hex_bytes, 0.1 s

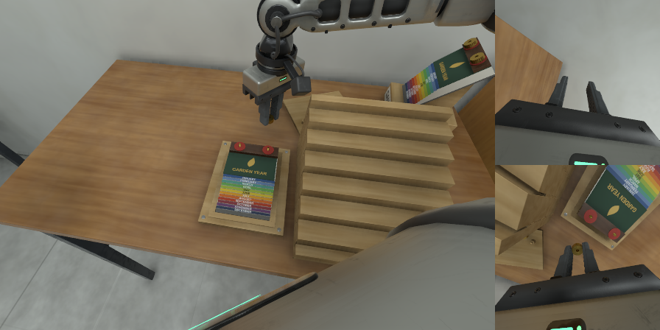R 49 349 377, 0 100 0, -79 0 -61, 19. L -461 251 306, -24 23 94, -5 -97 22, 36. Base. Head -23 55. Camera 445, 0 82 57, 100 0 0

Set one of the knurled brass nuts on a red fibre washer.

7E98F5817801819777FEF800800800800800800AB5800800800800800
